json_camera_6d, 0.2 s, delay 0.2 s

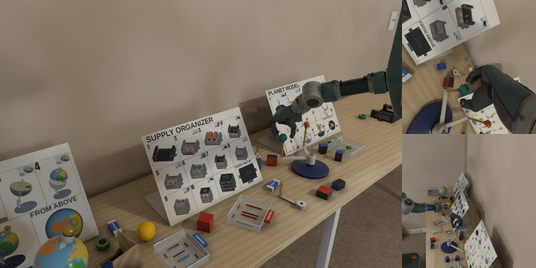R 326 -1 1243, 21 74 64, -83 -20 51, 45, tips 15 17 125, 24 77 125, 6 77 125, -10 40 66, -22 39 60. Base. Camera 709, -2 -90 -44
{"arm": {"position": [0.326, -0.001, 1.243], "rotation": [-0.508, 0.640, -0.576, -0.835, -0.202, 0.512], "gripper": 0.045, "thumb": [0.015, 0.017, 0.125], "index": [0.024, 0.077, 0.125], "middle": [0.006, 0.077, 0.125], "ring": [-0.010, 0.040, 0.066], "little": [-0.022, 0.039, 0.060]}, "base": [0.000, 0.000, 0.000]}

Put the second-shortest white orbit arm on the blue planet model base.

{"arm": {"position": [0.322, -0.014, 1.213], "rotation": [-0.644, 0.573, -0.507, -0.731, -0.266, 0.628], "gripper": 0.045, "thumb": [0.015, 0.017, 0.125], "index": [0.023, 0.078, 0.125], "middle": [0.006, 0.077, 0.125], "ring": [-0.010, 0.040, 0.066], "little": [-0.021, 0.039, 0.060]}, "base": [0.000, 0.000, 0.000]}
